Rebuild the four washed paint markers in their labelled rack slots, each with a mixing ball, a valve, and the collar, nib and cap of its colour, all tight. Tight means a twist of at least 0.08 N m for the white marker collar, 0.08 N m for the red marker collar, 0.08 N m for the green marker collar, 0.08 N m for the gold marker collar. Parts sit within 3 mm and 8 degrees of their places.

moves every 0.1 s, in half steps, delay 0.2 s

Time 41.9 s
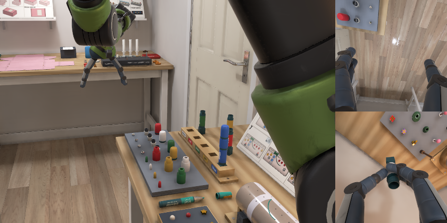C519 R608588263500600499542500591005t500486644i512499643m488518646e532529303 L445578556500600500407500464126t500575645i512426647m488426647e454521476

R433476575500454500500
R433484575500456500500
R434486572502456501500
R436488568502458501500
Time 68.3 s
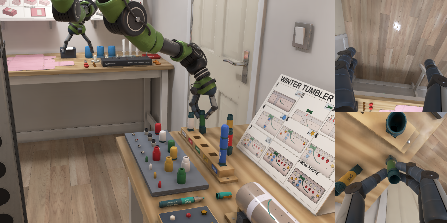C519 R537613568500600500417500556013t500486644i512516646m488516646e468520521 L384578720500600500406500465126t500575645i512426647m488426647e393521639

R497468497
R499460497
R501452498
R500446496
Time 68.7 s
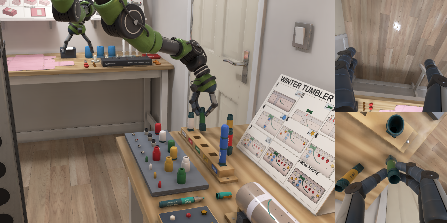C519 R537609568500600500417500556013t500486644i512516646m488516646e467522520 L384578720500600500406500465126t500575645i512426647m488426647e393521639

R501442492
R500442480501498503500
R499452462
R498462445501498503500
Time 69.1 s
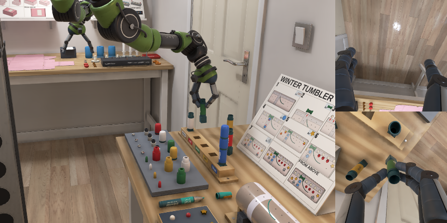C519 R537600568500600500417500556013t500486644i512516646m488516646e464524517 L384578720500600500406500465126t500575645i512426647m488426647e393521639

R496478429501498503500
R495488420501498503500
R493494419501498503500
R493498421501498503500
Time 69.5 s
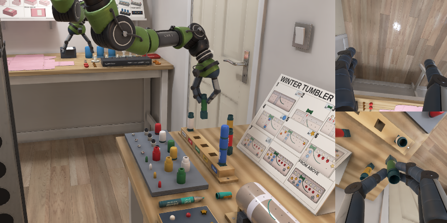C519 R537594558499600501417498555013t500486644i512516646m488516646e460529510 L384578720500600500406500465126t500575645i512426647m488426647e393521639

R494498421501496503500
R496500422
R496498422501498503500
R496500422501498503500
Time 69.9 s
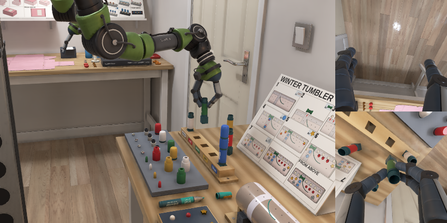C519 R536594545497600502416496554013t500486644i512516646m488516646e455534501 L384578719500600500406500465126t500575645i512426647m488426647e393521639

R493500425
R493502430502498501500
R493502434502498501500
R495506439
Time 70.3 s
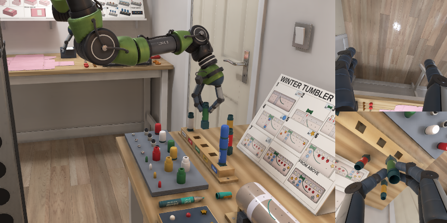C519 R536594532495600503415495553013t500486644i512516646m488516646e451536494 L384578719500600500406500465126t500575645i512426647m488426647e393521639

R496514453
R497524466
R500528480
R498526488
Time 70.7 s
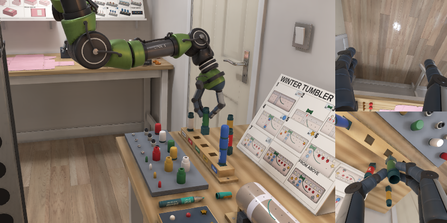C519 R535596523495600503415494552013t500486644i512516646m488516646e447538489 L384578719500600500406500465126t500575645i512426647m488426647e393521639

R500518496
hold
hold
hold
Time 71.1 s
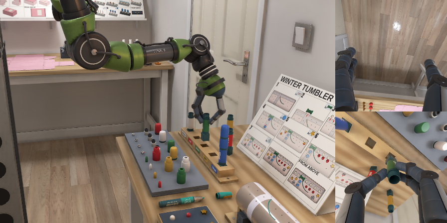C519 R535600521495600503415494552013t500486644i512516646m488516646e446538489 L384578720500600500406500465126t500575645i512426647m488426647e393521639

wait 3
R499500497
hold
hold
R499504497
R497508497
R497514497
R497518497502498501500
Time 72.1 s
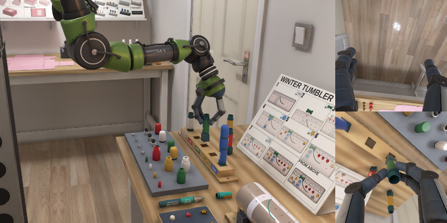C519 R535601521495600503415494552013t500486644i512516646m488516646e446538489 L384578720500600500406500465126t500575645i512426647m488426647e393521639

R499518497
R499514497
R499508497500500500500
hold
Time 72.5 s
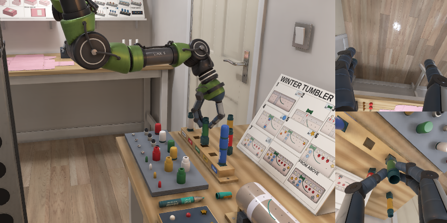C519 R535604521494600504414493551013t500486644i512516646m488516646e446538489 L384578720500600500406500465126t500575645i512426647m488426647e393521639

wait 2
R500500496
R501502494
R499504493
R498506495
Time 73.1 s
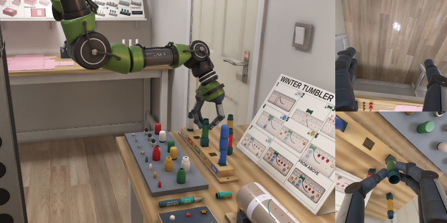C519 R535605521494600503414493551013t500486644i512516646m488516646e446538489 L384578720500600500406500465126t500575645i512426647m488426647e393521639

R497508497
R496510498
hold
hold
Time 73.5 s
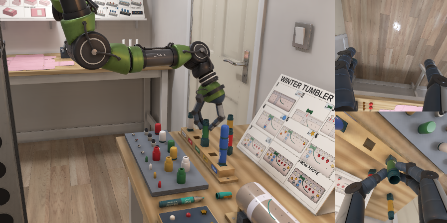C519 R535605521495600504414494551012t500486644i512516646m488516646e446538489 L384578720500600500406500465126t500575645i512426647m488426647e393521639

hold
R498502495
R498496495
R496494494505500498500
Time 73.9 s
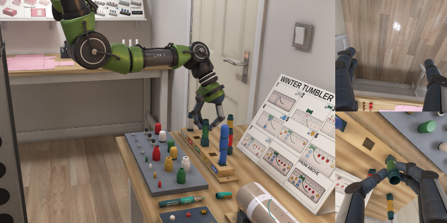C519 R535605521495600504414494551012t500487644i512516646m488516646e447538489 L384579720500600500406500465126t500575645i512426647m488426647e393521639

R494494493509500495500
R495496491511500494500
R497496492511500494500
R496496494509500495500
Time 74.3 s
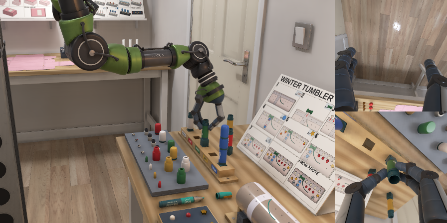C519 R535605520496600506414493551013t500486644i512516646m488516646e445539488 L384578720500600500406500465126t500575645i512426647m488426647e393521639

hold
hold
hold
hold
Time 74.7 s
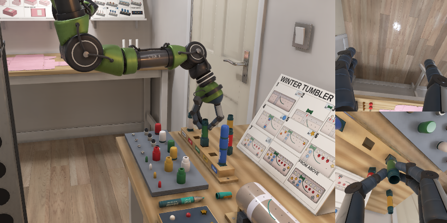C519 R534604520499599511414493551013t500486644i512516646m488516646e442539486 L384578719500600500406500465126t500575645i512426647m488426647e393521639

R499502497
R499506497
R499506497
R502506496
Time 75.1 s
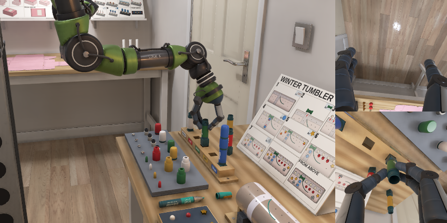C519 R534605520499599511414493551013t500486644i512516646m488516646e442539486 L384578720500600500406500465126t500575645i512426647m488426647e393521639

R500504496
R498502495
R496502494
R496502494
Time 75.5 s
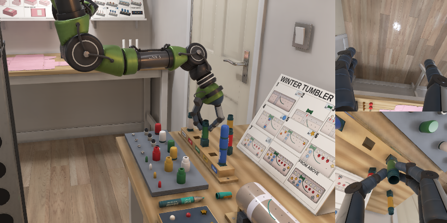C519 R535605520499599511414493551012t500486644i512516646m488516646e442539486 L384578720500600500406500465126t500575645i512426647m488426647e393521639

R499504497497500503500
R500506504491500505500
R502508510489500506500
R502510510488500508500
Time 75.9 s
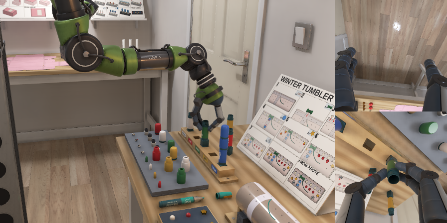C519 R534605519498599510414493551012t500486644i512516646m488516646e442539486 L384578719500600500406500465126t500575645i512426647m488426647e393521639

R499510506491500505500
hold
hold
hold
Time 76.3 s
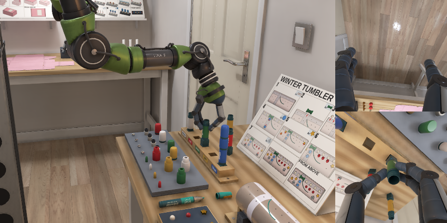C519 R535606521495600504414494551012t500486644i512516645m488515645e447538489 L384578720500600500406500465126t500575645i512426647m488426647e393521639

R498502499
R498496499
R497494497505500498500
R495496491511500496500
R493494486515500491500
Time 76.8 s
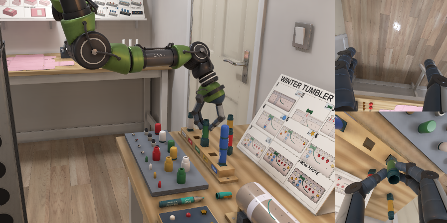C519 R535605521495600504415494551012t500486644i512516646m488515645e447538489 L384578719500600500406500465126t500575645i512426647m488426647e393521639

R492494483518500488500
R491496485518500488500
R493498486517500492500
R496498489511500494500
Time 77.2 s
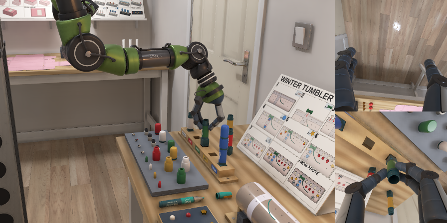C519 R535605520499599511414493551012t500486644i512516646m488515646e442539486 L384578720500600500406500465126t500575645i512426647m488426647e393521639

hold
R499500497
hold
hold
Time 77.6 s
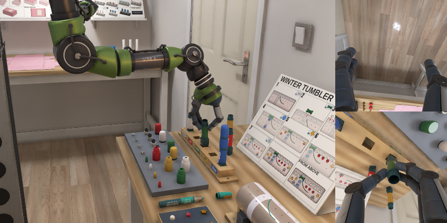C519 R534604518503598518414493550012t500486644i512516646m488515646e438540483 L384578719500600500406500465126t500575645i512426647m488426647e393521639

R497500497
R497502497499502497500
R496504498
R496504498497502497500
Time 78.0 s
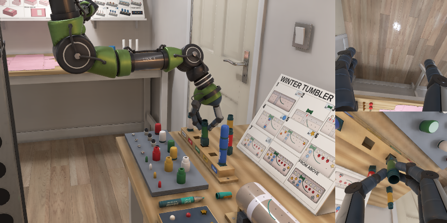C519 R534605518503598519414493551012t500486644i512516646m488515646e438540483 L384578720500600500406500465126t500575645i512426647m488426647e393521639

R497502497
R496502494
R496500494
R496500494
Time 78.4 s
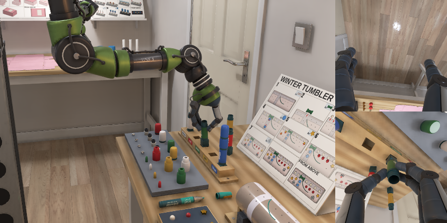C519 R533605518505598517414495552012t500486644i512516646m488515646e437540483 L384578720500600500406500465126t500575645i512426647m488426647e393521639

R496498494
hold
hold
R499500497
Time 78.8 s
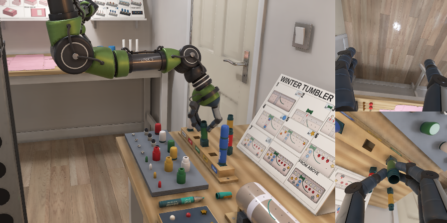C519 R533605518505598517414495552012t500486644i512516646m488515646e436540483 L384578720500600500406500465126t500575645i512426647m488426647e393521639

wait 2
R502500501494500504500
R505500504489500506500
R505502509485500509500
R505502509485500509500
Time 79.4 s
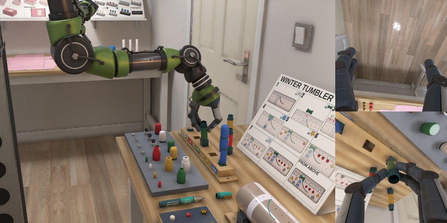C519 R533605518504599516414495552012t500486644i512516646m488515646e437540483 L384578720500600500406500465126t500575645i512426647m488426647e393521639

R503502508486500507500
R503502508489500506500
R502504505491500505500
R505504504491500505500
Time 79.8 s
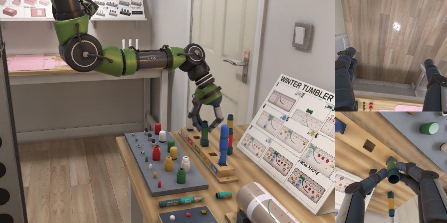C519 R534606519500600508415496552012t500486644i512516646m488515646e442539486 L384578720500600500406500465126t500575645i512426647m488426647e393521639

R502504501
hold
hold
hold
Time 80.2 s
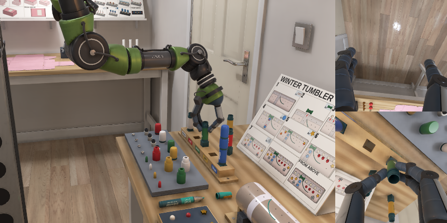C519 R535607520497600502415496552012t500486644i512516646m488515646e446538488 L384578720500600500406500465126t500575645i512426647m488426647e393521639

R498502499
R498506499
R500510500
R501512498
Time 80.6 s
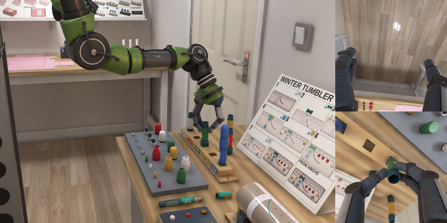C519 R535607520496600502415496552012t500486644i512516646m488515646e446538489 L384578720500600500406500465126t500575645i512426647m488426647e393521639

R499514497
R497514497
R498510499
R498508499
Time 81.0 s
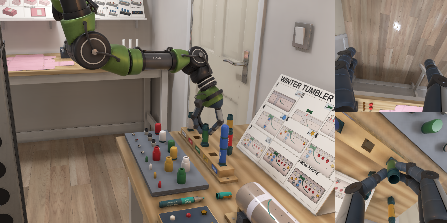C519 R535610521496600502415496552012t500486644i512516646m488515646e446538489 L384578720500600500406500465126t500575645i512426647m488426647e393521639

R498506499
hold
hold
hold
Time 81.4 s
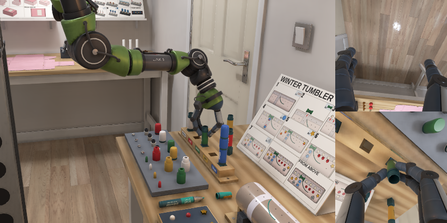C519 R535611521497600502415496552012t500486644i512516646m488515646e447538489 L384578720500600500406500465126t500575645i512426647m488426647e393521639

Rt500506498i500494498m500495498
Rt500499500i500499500m500499500
Rt500498500i500502500m500502500
Rt500497500i500503500m500503500
Rt500497500i500504500m500504500
Rt500491500i500509500m500509500
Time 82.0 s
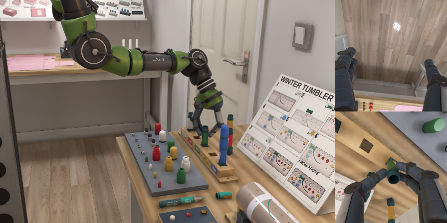C519 R535611521497600502415496552015t500484644i512517646m488516646e447538489 L384578720500600500406500465126t500575645i512426647m488426647e393521639

Rt500487501i500511501m500511501
hold
Rt500493501
Rm500503500
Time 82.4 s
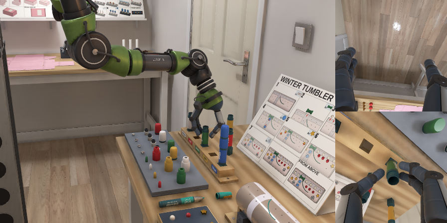C519 R535611521496600502415496552030t500476645i512524646m488524646e447538489 L384578720500600500406500465126t500575645i512426647m488426647e393521639

hold
Rt500499500
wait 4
R499490497
R499482497
R499470497
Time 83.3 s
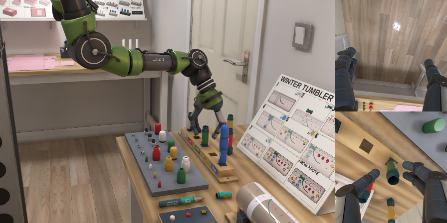C519 R535611521496600502415496552043t500469645i512530647m488530647e447538489 L384578720500600500406500465126t500575645i512426647m488426647e393521639

R498464499
R501454498500492500500
R505450498501484498500
R520454498501474498500
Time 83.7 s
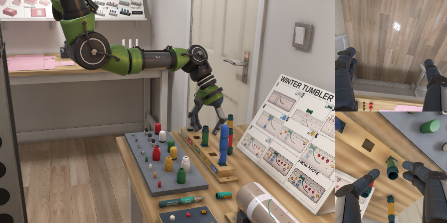C519 R535607521497600502415496552043t500469645i512530647m488530647e446538489 L384578720500600500406500465126t500575645i512426647m488426647e393521639

R537464501499466497500
R552476505499460497500
R560488506499458497500
R563496505500458496500
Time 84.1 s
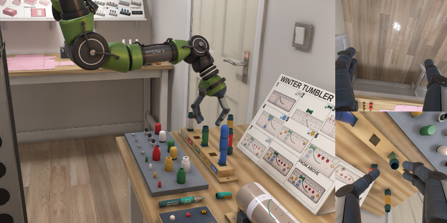C519 R538599521497600501409497541043t500469645i512530647m488530647e446538488 L384578719500600500406500465126t500575645i512426647m488426647e393521639

R563498505500458496500
R557504505502460496500
R549510503502464496500
R532522501501476498500
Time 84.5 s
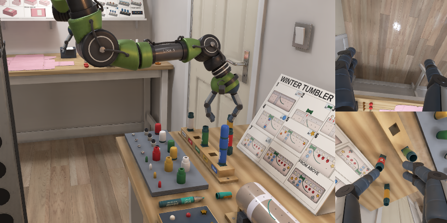C519 R548598523499600500401499516043t500469645i512530647m488530647e453536490 L384578720500600500406500465126t500575645i512426647m488426647e393521639

R518530499
R505532498501496498500
R501526498
R499516497
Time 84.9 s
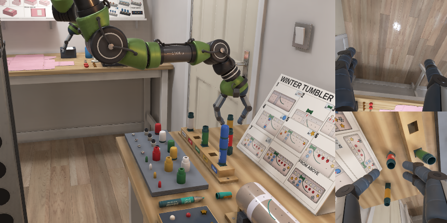C519 R555601523499600500400499500043t500469645i512530647m488530647e458534491 L384578720500600500406500465126t500575645i512426647m488426647e393521639

hold
R499502497500500500500
hold
hold
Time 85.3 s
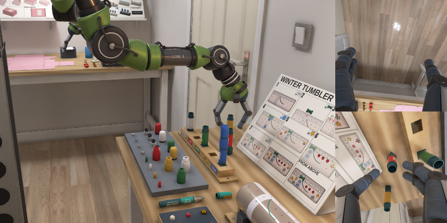C519 R556605523500600500400500499043t500469645i512530647m488530647e459534491 L384578720500600500406500465126t500575645i512426647m488426647e393521639

R497506497
R497516497
R497526497
R499530497
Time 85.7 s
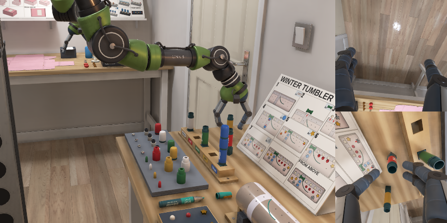C519 R555606523500600500400500499043t500469645i512530647m488530647e459534491 L384578720500600500406500465126t500575645i512426647m488426647e393521639

R499530497
R502526496
R500516496
hold
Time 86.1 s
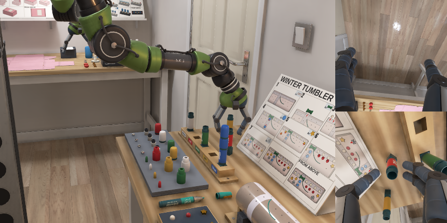C519 R555611523500600500400500499043t500469645i512530647m488530647e460534492 L384578720500600500406500465126t500575645i512426647m488426647e393521639

hold
hold
Rt500508500i500491500m500492500
Rt500512500i500488500m500488500
Rt500512500i500487500m500488500
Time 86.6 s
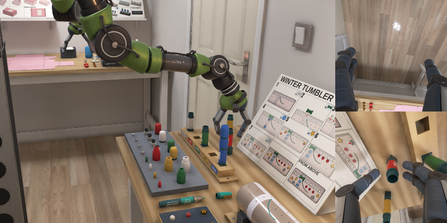C519 R556613523500600500400500499043t500469645i512530647m488530647e460534492 L384578720500600500406500465126t500575645i512426647m488426647e393521639

Rt500503500i500498500m500499500
Rt500505499i500495499m500496499
Rt500503500i500496500m500497500
Rt500504499i500496499m500496499
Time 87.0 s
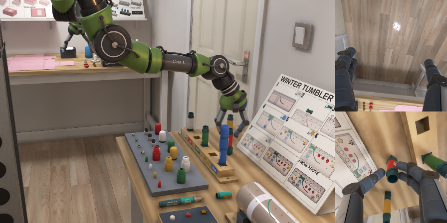C519 R556613523500600500400500499021t500480645i512518647m488519647e460534492 L384578720500600500406500465126t500575645i512426647m488426647e393521639

Rt500509497i500492498m500493498
Rt500514494i500489495m500489496
Rt500514494i500489495m500489496
Ri500488496
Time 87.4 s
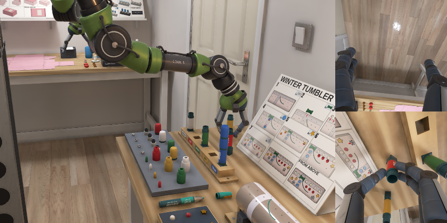C519 R555613523500600500400500499016t500483645i512515646m488517646e460534492 L384578720500600500406500465126t500575645i512426647m488426647e393521639

Rm500489496
hold
hold
R499490497
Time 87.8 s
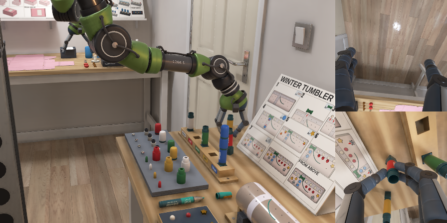C519 R555613523500600500400500499013t500485644i512515646m488516646e460534492 L384578720500600500406500465126t500575645i512426647m488426647e393521639

R499482497
R499470497
R499462497
R499452497
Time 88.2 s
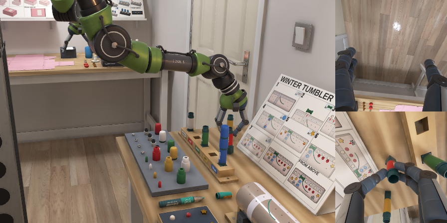C519 R556611523500600500400500499013t500485644i512514646m488516646e460534492 L384578720500600500406500465126t500575645i512426647m488426647e393521639

R498446499502502501500
R492442503504512500500
R485444511506522501500
R472458525508528501500
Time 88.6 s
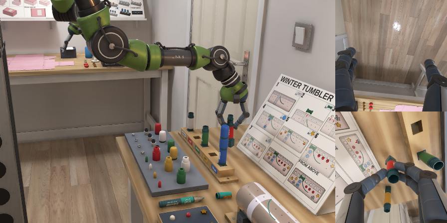C519 R555604523500600500400500499013t500485644i512514646m488516646e458534491 L384578720500600500406500465126t500575645i512426647m488426647e393521639

R461474540510530502500
R453486549511532500500
R450492550511532500500
R445496546513532501500
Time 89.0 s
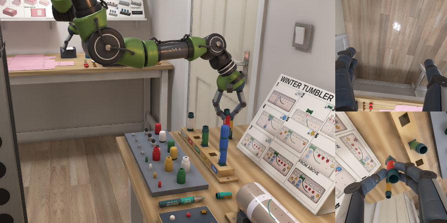C519 R552596527500600505401499514013t500485644i512514646m488516646e455535491 L384578719500600500406500465126t500575645i512426647m488426647e393521639

R441498536512532503500
R435500520510532502500
R433504504510530502500
R435506490511528500500
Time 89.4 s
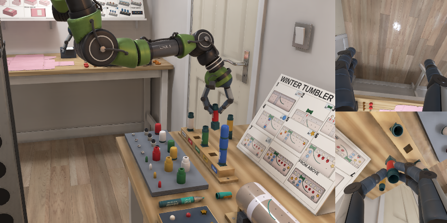C519 R543595536501599512406498533013t500485644i512514646m488516646e450537492 L384578720500600500406500465126t500575645i512426647m488426647e393521639

R442510484508526501500
R456520486506518501500
R475530492504510502500
R488534497
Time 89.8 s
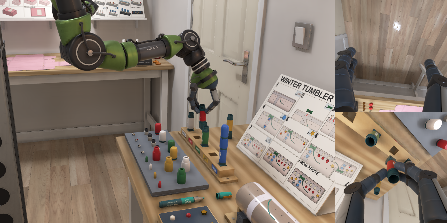C519 R531596536504598517413495549013t500485644i512514646m488516646e441539488 L384578720500600500406500465126t500575645i512426647m488426647e393521639

R496530498
R499520497
hold
hold
